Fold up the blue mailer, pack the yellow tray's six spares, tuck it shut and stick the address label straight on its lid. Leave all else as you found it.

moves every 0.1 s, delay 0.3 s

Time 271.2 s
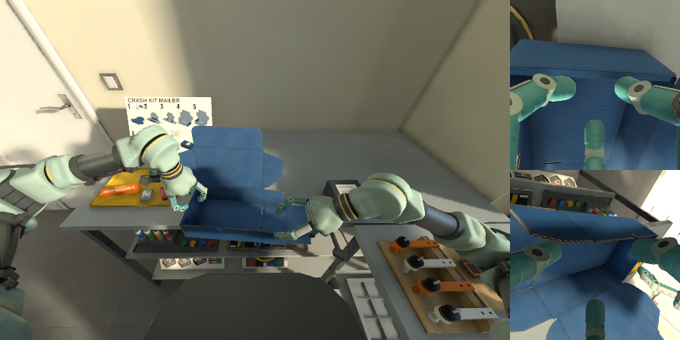C542 R520609312426567510434426513063t500462647i535520647m465520647e624590280 L447613340503598517444487582040t500528646i524487646m475485646e381564300 E500542

R500507500t500505500i495497500m505497500 L516498499500494500500t500504500m496498500
R500507500t500505500i495497500m505497500 L516498500500494500500t500505500i505497500m495498500
R500507501t500505500i495497500m505497500 L516499500500493499500t500504500m496498500
R499507500t500504500i495497500m505497500 L516500500500493499500t500505500i505497500m496498500
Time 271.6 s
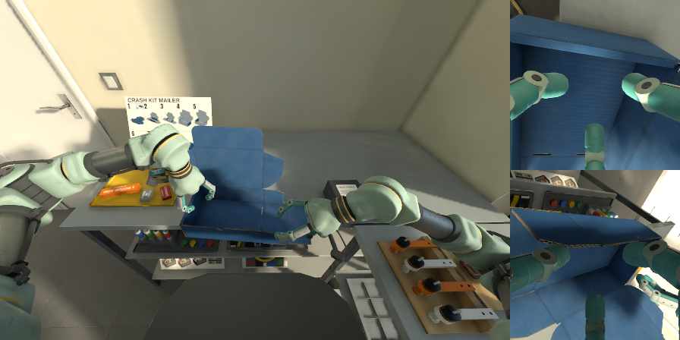C542 R519612312426567510434426513049t500469647i529517647m471517647e624591279 L452612340501598517438487577052t500534646i529483647m471483646e386564304 E500542

R499507500t500503499i496498499m504498499 L516504501500494499500m497498500
R499507500t500510497i487493495m512493495 L513517503498495500500t500503500m497498500
R500507500t500505500i495497500m504497500 L509533505496497500500
R500507501m502499501 L504548507494498500500
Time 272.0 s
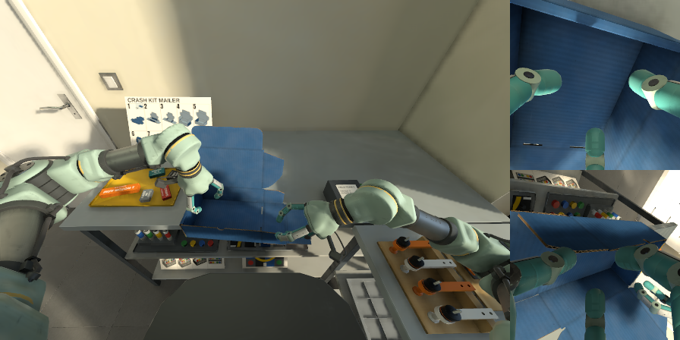C542 R519615313426567509434426513036t500475647i523513647m477513647e624593278 L458613340500598517431488572063t500540646i534480647m466480647e391565308 E500542

R499507501t500502501i499499502m500500502e500501500 L501553507494499500500
R499506500t500504501i497498501m503498501 L500548505491500500500
R499505500t500504500i497498500m504498500 L500539503489500500500
R500503499t500504498i493496497m507496497 L500528501491500499500
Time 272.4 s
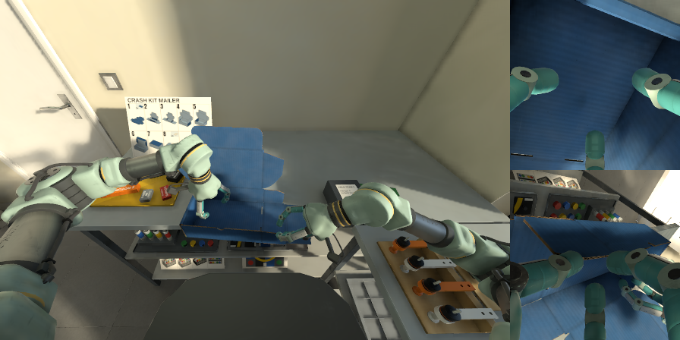C542 R519618313426567509434426513024t500480646i517510646m482510646e624594277 L461624342500599512429491570067t500542646i536479647m464479646e396571310 E500542

R500502500t500509496i486492493m513492493 L499520500495500499500
R499501499t500498502i501500501m500500501 L499512499
Li500499501
Rt500495502i506504503
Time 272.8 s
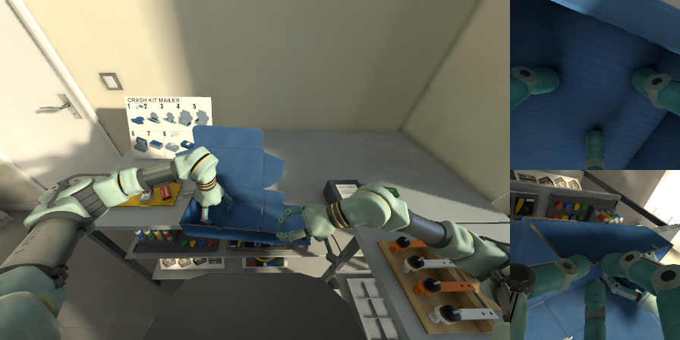C542 R519619314426567510434426513010t500487645i511506645m488507645e624594277 L461637343500600501429500570067t500542646i536480646m464479646e399579310 E500542

Lt500500501
Rt500495502i501501500 Li500498502m499499501
hold
R499500500t500494503 Lm499499502
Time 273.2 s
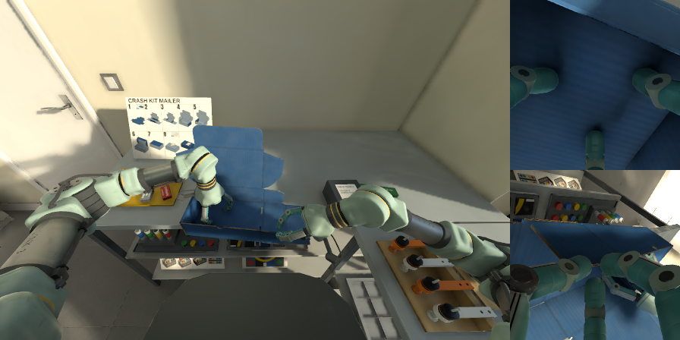C542 R519620314426567510434426512012t500488645i513507647m487507647e623594278 L461637345500600500429500570067t500542646i536480645m464479646e399580311 E500542

R500500500t500493503 L500511498 B500501500
R502500501 L502512499t500501501i500498503 B500502500
R504500501t500492503 L504512499 B499504500
R505501502 L505512500m498499502 B499506500
R507501502t500492503 L507512500 B498508500
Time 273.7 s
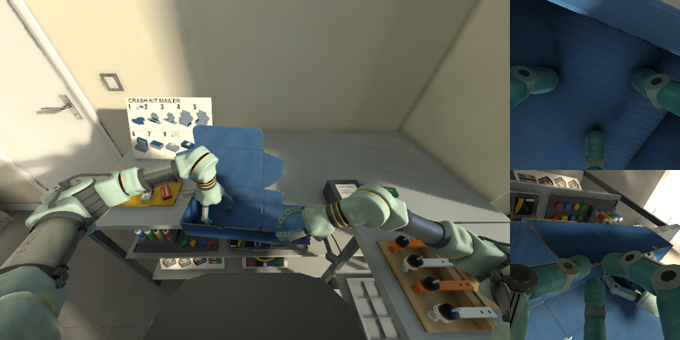C542 R519620315426567510434426512013t500487645i513508647m487508647e623594278 L461637345500600500429500570067t500541647i536480646m464479646e399580311 E500542

R509501502 L509512500 B498510500
R511501502t500492503 L511512500i500497502 B498511500
R512501502 L512512500m497499501 B498513500
R513501503t500492503 L514512501t500501500 B497514500
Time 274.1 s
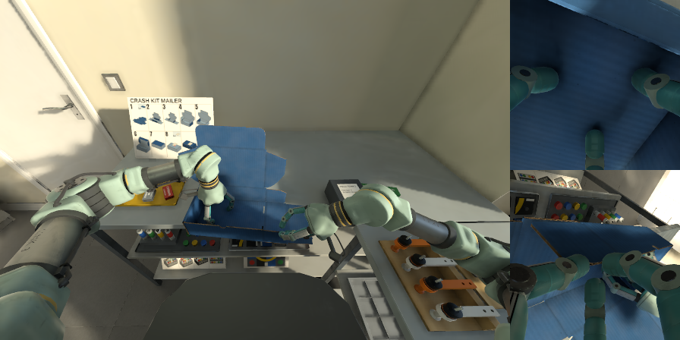C542 R522619315426567510434426512014t500486646i513508647m487508647e625593277 L464637345501600500429500570067t500542647i536480647m465479647e401580312 E500542

R515501503 L515512501t500502500 B497515500
R515501503t500491504 L516512501 B497516500
R517502504 L517512501m497498501 B497517500
R517502504 L517512502i501496501 B497517500
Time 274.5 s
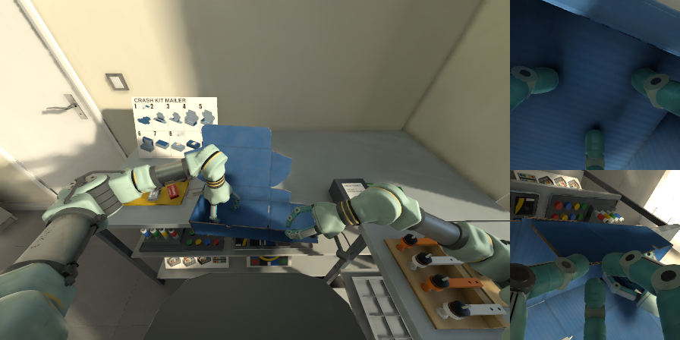C542 R527619316426567510434426512014t500485646i513508647m487508647e628591274 L469637346501600500429501570067t500542647i536480647m464479647e405580314 E500542

R517502503 L517512502 B497517500
R518502503 L518512502 B496518500
R518502504t500491504 L518512502i502496502m497498501 B496518500
R517502503 L518512502 B497517500
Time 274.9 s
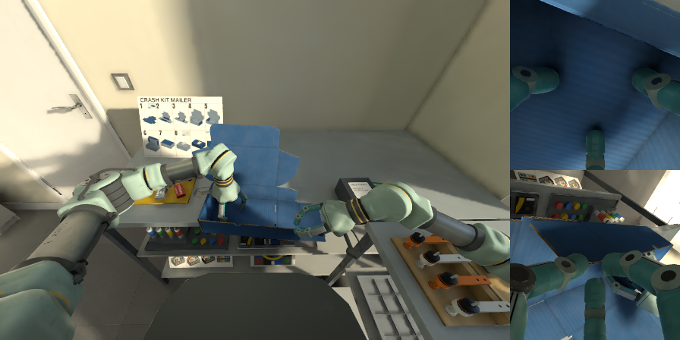C542 R533619317427567510434426512014t500485646i513508647m487508647e632588270 L475637347501600500429501570067t500542647i536479647m464479647e412580317 E500542

R517502503 L517512501 B497517500
R516503503t500491503 L517512502m497498501 B497516500
R515503503 L516512501 B497516500
R514502503 L515512501 B497514500
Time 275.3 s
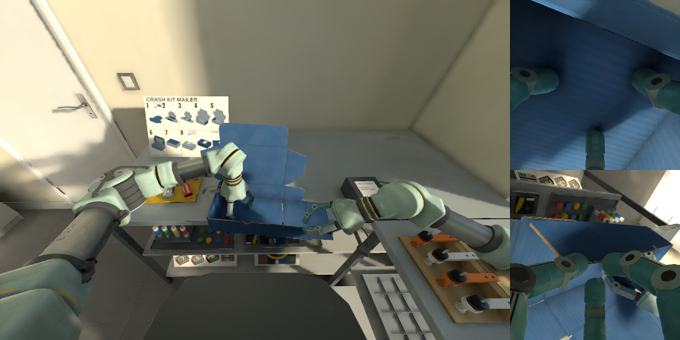C542 R540619319427567510434426512014t500485647i513508647m487508647e634584266 L481637349501600500429501570067t500542646i536479646m464479647e417580319 E500542

R513502503 L514512501t500503501 B497513500
R511502502t500490504 L512512501i503496502 B498511500
R510503502 L510512500 B498511500
R508503502 L509512500 B499509500
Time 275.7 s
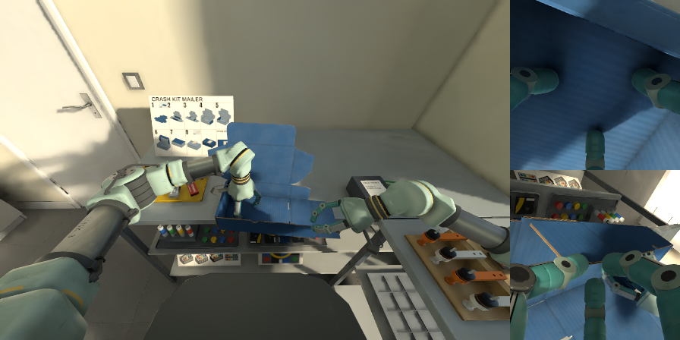C542 R547619320427567510434426512014t500485646i513508647m487508647e637582262 L488637350501600500429501570067t500542646i536479646m464479646e424580321 E500542

R506503501 L506512500 B499507500
R504502500 L504512499i503495502m496497501 B499505500
R502503501 L503512499
Rt500489504 Lt500503500
